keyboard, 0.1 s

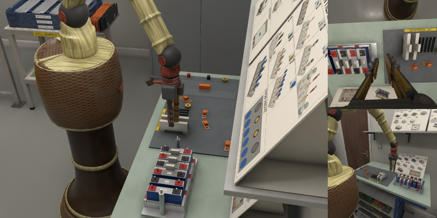R -11 967 1234, 0 100 -1, 22 1 97, 22. Base. Camera 1136, -3 59 80, 100 4 0

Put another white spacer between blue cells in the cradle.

> d2 w28
